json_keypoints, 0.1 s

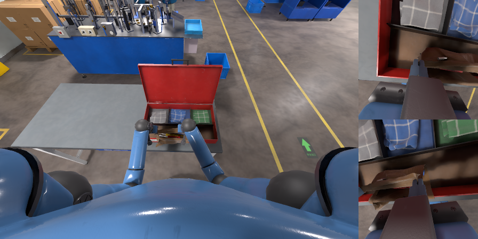R 481 -31 905, 32 8 -94, 0 -100 -9, 2. L 483 179 893, 32 -8 -94, -5 -100 7, 4. Base. Head 0 58. Camera 100 0 1671, 53 0 -85, 0 -100 0
{"right": {"points": [441.7, -40.9, 1018.5, 480.6, -19.6, 906.5, 480.7, -41.9, 904.5]}, "left": {"points": [444.6, 189.4, 1006.2, 482.1, 167.5, 893.7, 483.3, 191.1, 892.0]}, "base": [0.0, 0.0, 0.000], "head": [-0.001, 1.013]}

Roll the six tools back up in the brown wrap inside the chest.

{"right": {"points": [439.2, -40.8, 1016.7, 476.9, -20.8, 904.1, 476.9, -40.7, 902.3]}, "left": {"points": [443.9, 189.4, 1005.6, 479.5, 168.5, 892.4, 480.6, 190.1, 890.8]}, "base": [-0.1, 0.1, 0.001]}
